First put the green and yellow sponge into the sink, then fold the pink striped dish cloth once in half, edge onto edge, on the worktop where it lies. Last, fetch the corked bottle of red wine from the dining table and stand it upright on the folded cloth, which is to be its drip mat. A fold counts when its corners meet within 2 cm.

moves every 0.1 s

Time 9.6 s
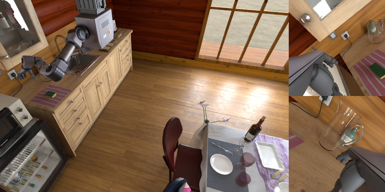C542 R265783667500600500405500530096t515488623i526605624m505606625r484606622l460602603e362699668 L264711541500600500595500470096t515512623i526395624m505394625r484394622l460398603e355660486

hold
R500497515504500512500t500503501i500497501m500496500r500496500l501497501 L500501503500503500500t500497501i500503501m500504500r500504500l501503501
R499491539510501529500t500507501i499493501m500493500r501493500l501495503 L499502508500508500500t500493501i499507501m500507500r501507500l501505503
R503476553514499540500t500510501i499490501m500490500r501491500l501493503 L499505514500513500500t500490501i499510501m500510500r501510500l501507503
R500455552515496542500t500510500i499490500m500490500r501490500l501495503 L498505518500517500500t500494500i500504500m500505500r500505500l501505503
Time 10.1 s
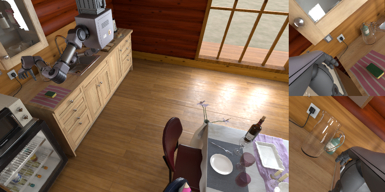C542 R263776683461591513413459526085t515497624i525596626m505597625r485597622l462595606e375707670 L264712545500600500590500457085t515503624i525404626m505403625r485403622l462405606e355667490

R498443538514494538500t500510500i499491500m500490500r501490500l501495502 L497505519500518500500t500496500i500503500m500505500r500505500l501504502
R499442521512493532500t500504500i500495500m500494500r501494500l501495502 L497505518500517500500t500494501i500503500m500502500
R501442511511491529500t500516500i500493500m500495500r501494500l502493502 L497505517500517500500t500499500i500499500m500501500r500501500l500498499
R514441513511489527500t500503500i500500499m500499500r500499500l501494502 L497505519500519500500t500499500i500501500m500502500r500501500l500501500
R528438518511486525500t500502500i500498500m500496500r500497500 L497506522500521500500t500489500i500506500m500504500
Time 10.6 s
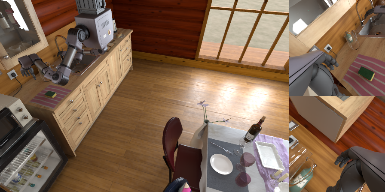C542 R265745693418554519445416502063t515510625i524587625m505588625r486588622l464587609e391712676 L262714555500600500572500430078t515499625i525406626m505406625r485406622l463409608e351683502

R541438517510482520500t500497500i500499500m500497500 L497509524500522500500t500501500i500499500m500501500
R546438512510479514500 L496511524500523500500t500503500i500499500
R547441504509478508500 L496512525500524500500
R544446497508478502500 L497513524500524500500
R540451492506480497500 L496514524499523500500
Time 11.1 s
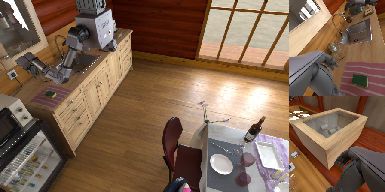C542 R287715696408539493464411472063t515508625i524586625m505586625r486586622l464586610e417712690 L260720567500600500537500407078t515499625i525406626m505407625r485406622l463411609e342694521

R536456492505483493500 L496515524499523500500
R532460495503488490500 L497516524500524500500
R528465499501492487500 L497517523500523500500
R523488504500495479500 L496518523500522501500
R518515511499499468500 L496518523500522501500
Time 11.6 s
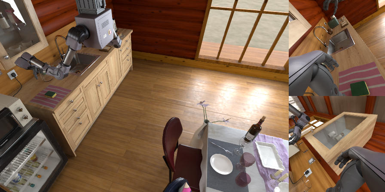C542 R301701694421558480452421461063t515508625i524586625m505586625r486586622l464586610e429706702 L259728579500600500501500400078t515499625i525406626m505407625r485406622l463411609e332699542

R520536520498505458500 L497516520500520500500
R526542528499511452500 L497514518499518500500
R537542533502515450500 L498512515499514500500
R544536530505515453500 L498508511500510500500
R534523520504510468500 L500504505500506500500
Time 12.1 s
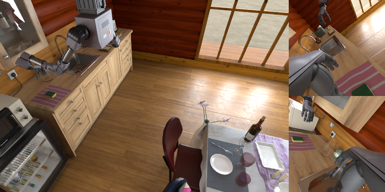C542 R320722708485598490404483476063t515508625i524586625m505586625r486586622l464586610e424706704 L257735587500600500472500404078t515499625i525406626m505407625r485406622l463411609e326697556

R515509508502504486500 L500502502
hold
hold
hold
hold
R500501500 L500501500
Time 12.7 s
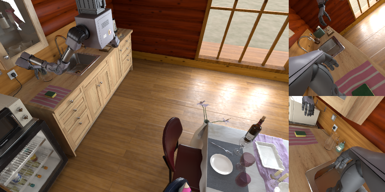C542 R324724710497600492402495479063t515508625i524586625m505586625r486586622l464586610e423706704 L257736588500600500470500405078t515499625i525406626m505407625r485406622l463411609e325697557

R500505500e499505500 L500505500e501505499
R500512500e499512501 L500511500e501512499
R500519500e499519501 L500519500e500520499
R500524500e500523499 L500524500e501523500
R500528500e500524497 L500528500e501523500
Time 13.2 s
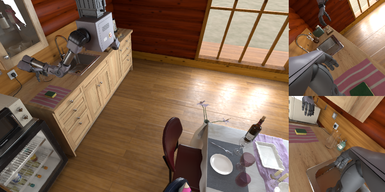C542 R324733710497600492402495479063t515508625i524586625m505586625r486586622l464586610e423713704 L257744588500600500470500405078t515499625i525406626m505407625r485406622l463411609e325703557

R500526500e500523497 L500526500e501523500
R500522500e500522500 L500522500e501522500
R500522500e500522500 L500522500e501522500
R500523500e500523499 L500523500e501523500
R500522500e499522500 L500522500e500522500
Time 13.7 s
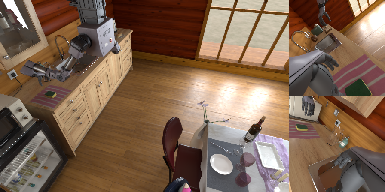C542 R324746710497600492402495479063t515508625i524586625m505586625r486586622l464586610e423725703 L257757588500600500470500405078t515499625i525406626m505407625r485406622l463411609e326715558

R500520500e499522501 L499520500e500522500
R500521500e500522500 L500522500e500522499
R500522500e500522500 L500522500e501522499
R500521500e499521500 L500521500e501522500
R500520500e499522501 L500520500e500522499
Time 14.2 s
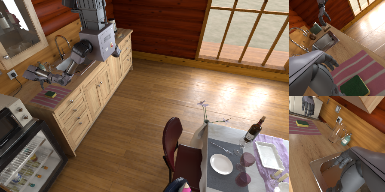C542 R324756710497600492402495479063t515508625i524586625m505586625r486586622l464586610e423736704 L257767588500600500470500405078t515499625i525406626m505407625r485406622l463411609e325727558

R500515500e499520503 L500516500e500521499
R500509500e499514503 L500510500e500515499
hold
hold
L500500500
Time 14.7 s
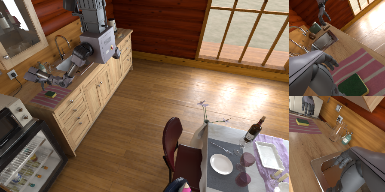C542 R324760710497600492402495479063t515508625i524586625m505586625r486586622l464586610e422742705 L257772588500600500470500405078t515499625i525406626m505407625r485406622l463411609e325733557

hold
hold
L500513499t500499500i500501500m500502500r500502500l499498499
L499526499t500497500
L500533499t500483501i499508501m500505500
L499532499t500500499i500501500m500501500
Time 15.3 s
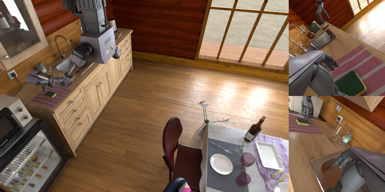C542 R324760710497600492402495479063t515508625i524586625m505586625r486586622l464586610e423742705 L257780588500600500470500405070t515494625i524409626m505409625r485408622l463412609e325733558

L500529499t500494500i500503500m500502500
L500527499t500508499i500497499m500498500
L500524500
L500520500
L500512500
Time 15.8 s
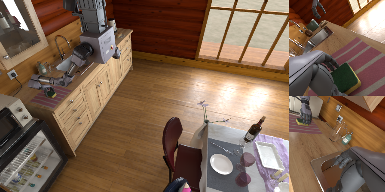C542 R324760710497600492402495479063t515508625i524586625m505586625r486586622l464586610e423742705 L257793587500600500470500405074t515497624i525408625m505409625r485408622l463412609e325732561

hold
hold
hold
Lt500496500i500503500m500504500r500504500l500502500
Lt500493500i499507500m500507500r501507500l501506500
Lt500490500i499510500m500510500r501509500l502508499
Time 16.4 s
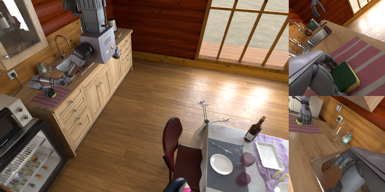C542 R324760710497600492402495479063t515508625i524586625m505586625r486586622l464586610e423742705 L257795587500600500470500405067t515494624i524412625m505412625r486412622l464416611e325732561

Lt500489500i499510500m500510500r501510500l501506499
Lt500498500i500501500m500501500r500505500l500500499
Lt500492500i500503500m500501500r500504500l500501500
Lt501487499i500506500m500503500r500504500
Lt501486498m500504499
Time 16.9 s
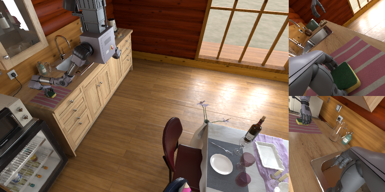C542 R324760710497600492402495479063t515508625i524586625m505586625r486586622l464586610e423742705 L257794587500600500470500405054t515487625i524418626m505418626r486420622l465422609e325732561

Lt501487498i499508499m500505499r500504500l500502500
Lt500488498i499508499m500506499r500505500l501503500
L500494500t500489499r500505500l501503500
L500482500t500489499i499507500m500505500r500505500l501503500
L502471500500498500500t500489499r500505500l501503500
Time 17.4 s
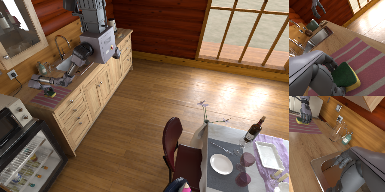C542 R324760710497600492402495479063t515508625i524586625m505586625r486586622l464586610e423742705 L257791587500600500470500405042t516480624i523424625m505423625r487424622l466426609e325733560

L507466499500495500500t500492499m500504500r500505499l501503500
L517468498500490500500t500494499r501506499l501503500
L529470496500483500500t500495499i500504499
L539473496500478500500t500496500l500502500
L544475495501476499500t500496500i500502500
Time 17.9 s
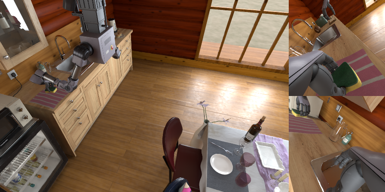C542 R324760710497600492402495479063t515508625i524586625m505586625r486586622l464586610e423742705 L268775586499600499492499400042t515482624i523425625m505425625r487428622l467430609e340741549

L542479497501478499500t500496500i500502500
L531485497501483499500m500501500
L519490499501489500500
L508495500501495500500
L502499500t500495500
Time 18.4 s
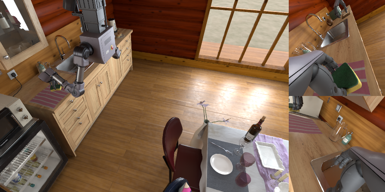C542 R324760710497600492402495479063t515508625i524586625m505586625r486586622l464586610e423742705 L282768585499600500518500402045t515485625i523424626m505425625r487428622l467431609e357744538

Li500502500
hold
Lt500493499r500503500
hold
B503494493
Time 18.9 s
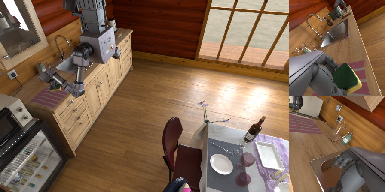C542 R324760710497600492402495479063t515508625i524586625m505586625r486586622l464586610e423742705 L282768585500600500518501402047t515486625i523424626m505425626r487428622l467431609e357744537

Lt500494499 B509485482
B515473468
B520462456
B524453445
B527446437
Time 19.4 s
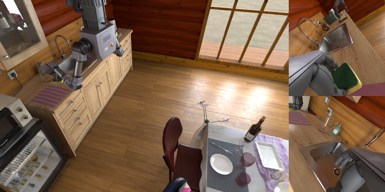C542 R336760740496600492400495493063t515508625i524586625m505586625r486586622l464586610e431742718 L276768622500600501504501400047t515486625i523424626m505425626r487428622l467431609e345744560

B529442432
B530439428
B530441430
B528443433
B526447438
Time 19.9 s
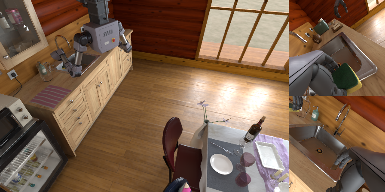C542 R366760787494600494402495518063t515508625i524586625m505586625r486586622l464586610e453742742 L279768688500600501479501402047t515486625i523424626m505425626r487428622l467431609e330744611

B523456448
B519464457
B513475471
B507487484
hold
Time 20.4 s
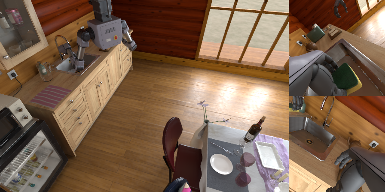C542 R385760806493600494404495529063t515508625i524586625m505586625r486586622l464586610e468742753 L286768718500600501468500405047t515486625i523424626m505425626r487428622l467431609e328744639

hold
hold
hold
hold
hold
hold
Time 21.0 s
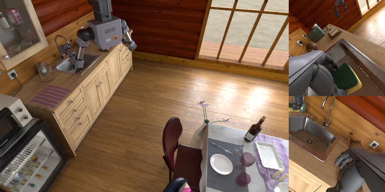C542 R384760806493600494404495529063t515508625i524586625m505586625r486586622l464586610e467742753 L286768717500600501468501405047t515486625i523424626m505425626r487428622l467431609e328744639

L499508511500495500500
L498518524500490500500
L497529538500485500500
L495537546500482500500
L495545546499482500500
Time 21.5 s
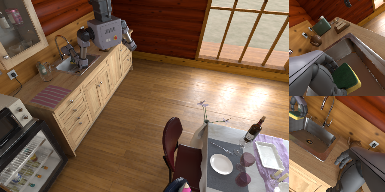C542 R384760806494600494404495529063t515508625i524586625m505586625r486586622l464586610e467742753 L284778730501600501486501401047t515486625i523424626m505425626r487428622l467431609e338748656

L497551540499484501500
L498555528500488501500
L499558519500492501500
L499559510
L499561506
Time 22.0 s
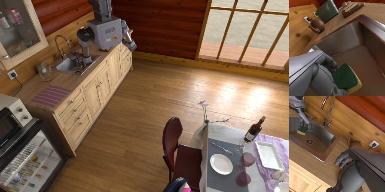C542 R384760806493600494404495529063t515508625i524586625m505586625r486586622l464586610e467742753 L283807744501600500505500400047t515486625i523424626m505425626r487428622l467431609e343747671

L499561502
L499556502
L500546502
L500534501
L499526500
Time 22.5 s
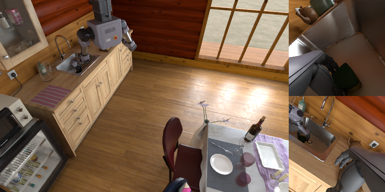C542 R384760806493600494404495529063t515508625i524586625m505586625r486586622l464586610e467742753 L283833746501600500505500400047t515486625i523424626m505425626r487428622l467431609e335742679

L499521499
L499512499
L500505499
hold
hold
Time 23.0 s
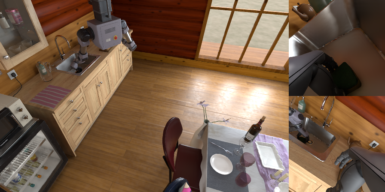C542 R384760806493600494404495529063t515508625i524586625m505586625r486586622l464586610e467742753 L283838746500600500505500400047t516487624i523424626m505425626r487428622l467431609e331739682

hold
Lt499497500i500499500m500497500r500498500l499495501
L501501499t499504500i501492500m500490500r499489500l498489501
Lt500509500i501488500m500487500r498483499l496482499
Lt500508500i501490500m500489500r499485499l497488499
Lt500506500i501494499m500494500
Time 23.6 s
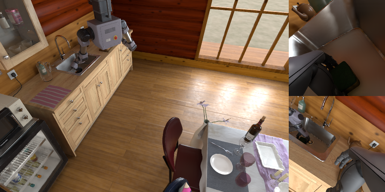C542 R384760806493600494404495529063t515508625i524586625m505586625r486586622l464586610e467742753 L283838745500600500505500400070t515496625i524411626m505411626r485410622l464413609e331740682

Lt500502500i500498500r500498500
Ll500498500
L500498500t500499500i500501500
R497500498502501502500 L500488500
R494500495503503505500 L500475500l500499500
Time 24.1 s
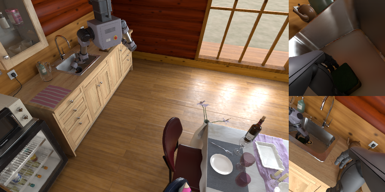C542 R383760805491600496405493530063t515508625i524586625m505586625r486586622l464586610e467742752 L283835746500600500505500400071t515496624i524411626m505410626r485410622l463412609e332741681

R492501493504504506500 L501464499
R492501494504504506500 L501456499
R492500495504504506500 L501446499
R492500494505504506500 L501436498
R491500493506505507500 L502431498
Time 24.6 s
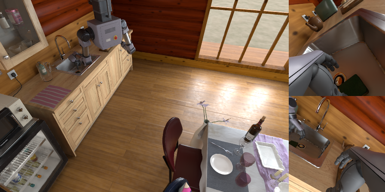C542 R379760803480598505409480536063t515508625i524586625m505586625r486586622l464586610e464746740 L283808745500600500505500400071t515496625i524411626m505410626r485410622l463410609e343747671

R489500492506505508500 L502433496501500500500
R489501492505505508500 L504433493504497501500
R489501492505505508500 L508434487508493502500
R491501492505505507500 L514441479514488503500
R492501494505504506500 L518452473518484504500
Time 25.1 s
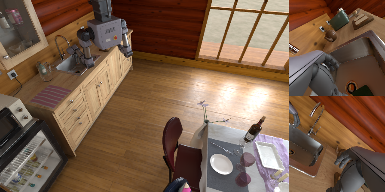C542 R373760799469594515415466541063t515508625i524586625m505586625r486586622l464586610e456749723 L286778740495599511514512402071t515496625i524411626m505410626r485410622l463410609e352749662

R494501495504504505500 L520459470521482505500
R494501496503503505500 L519467471521483505500
R494500496503503505500 L515474476518486505500
R495500496503503504500 L511482483513489504500
R496500498 L505490492507494502500
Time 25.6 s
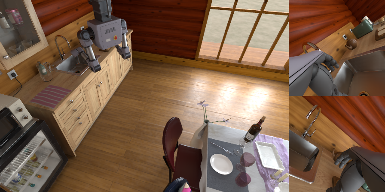C542 R370760797462590523422456544063t515508625i524586625m505586625r486586622l464586610e450748712 L294761727479590539537544418071t515496625i524411626m505410626r485410622l463410609e373749643

R498500500501501501500
hold
hold
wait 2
R499500499
hold
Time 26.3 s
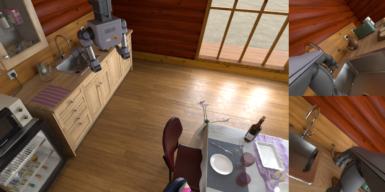C542 R369760797462589523422455544063t515508625i524586625m505586625r486586622l464586610e449748711 L294760727479589540538545419071t515496625i524411626m505410626r485410622l463410609e375748642

hold
hold
B499501500
B498503502
B494508505
B489514508
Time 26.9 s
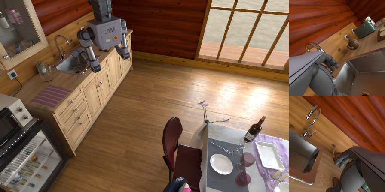C542 R368760795461589523422455543063t515508625i524586625m505586625r486586622l464586610e448748709 L294760725479589540538545419071t515496625i524411626m505410626r485410622l463410609e375748640

B484521511
B480526515
B476532518
B471536521
B467541523
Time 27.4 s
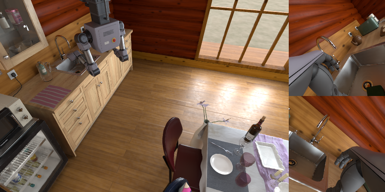C542 R359760775460589521420455539063t515508625i524586625m505586625r486586622l464586610e444748694 L289760701477589539543545422071t515496625i524411626m505410626r485410622l463410609e375748621

B465545525
B462548528
B459552530
B457554531
B454557533
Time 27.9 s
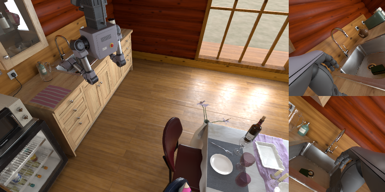C542 R346760738458589517416455530063t515508625i524586625m505586625r486586622l464586610e439748665 L284760656473589536551545426071t515496625i524411626m505410626r485410622l463410609e377748585

B454557533
B453558534
B452560534
B452559534
B454557533
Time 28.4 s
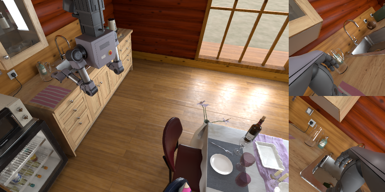C542 R336761690457589511413455520063t515508625i524586625m505586625r486586622l464586610e436748630 L284760602469589532559545433071t515496625i524411626m505410626r485410622l463410609e385748544

B455556533
B457555532
B459552530
B461549528
B465545525
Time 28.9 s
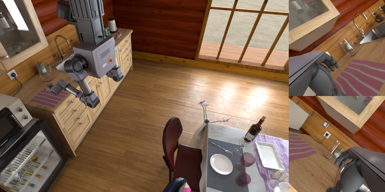C542 R331760647456589507411455510063t515508625i524586625m505586625r486586622l464586610e438748599 L289760554465589529566545440071t515496625i524411626m505410626r485410622l463410609e396748507

B469540523
B472536521
B476531518
B479526515
B484520511
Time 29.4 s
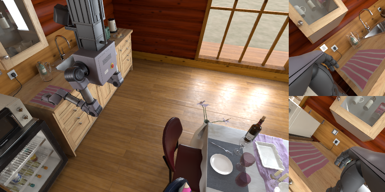C542 R331760619455589503411455504063t515508625i524586625m505586625r486586622l464586610e440748579 L295760523463589526570545445071t515496625i524411626m505410626r485410622l463410609e406748484

B489514508
B494508505
hold
hold
hold
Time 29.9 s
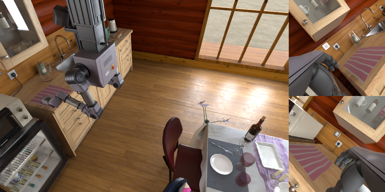C542 R331760614455589503411455502063t515508625i524586625m505586625r486586622l464586610e441748574 L297760517463589526571545446071t515496625i524411626m505410626r485410622l463410609e408748479

hold
hold
B499499500
B497495499
B495492498
